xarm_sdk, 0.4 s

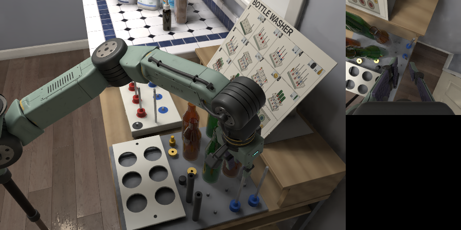R 792 -230 1023, 25 10 -96, 35 -94 0, 28. Base. Camera 527 -566 1582, 20 68 -70, 96 -27 1
arm.set_servo_cartesian([791.5, -230.0, 1023.2, -179.8, -15.4, 20.6])
arm.set_gripper_position(196)
base.move(0.0, 0.0, 0.0)

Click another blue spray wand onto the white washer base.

arm.set_servo_cartesian([808.0, -230.2, 968.3, -180.2, -15.2, 20.6])
base.move(0.1, 0.0, 0.0)
